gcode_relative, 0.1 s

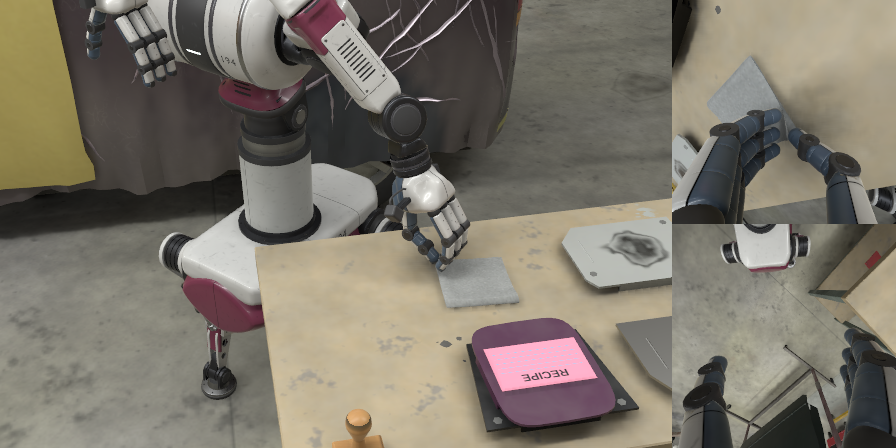R 454 78 294, 0 0 -100, 0 100 0, 126, tips 0 -75 145, 23 74 147, 0 74 147, -23 74 147. L 301 564 27, 0 37 -93, 0 -93 -37, 8, tips 0 14 145, 23 -12 147, 0 -12 147, -23 -10 147. Camera 1199 1019 800, -66 -48 -58, -58 82 -2

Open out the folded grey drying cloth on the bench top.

T2 G91 G1 X0.0 Y0.0 Z0.0 A0.0 B0.0 C0.0 S0.0
T2 M100 (thumb) 0.0 -1.3 0.0
T2 M100 (index) 0.0 1.4 0.0
T2 M100 (middle) 0.0 1.4 0.0
T2 M100 (ring) 0.0 1.6 0.0
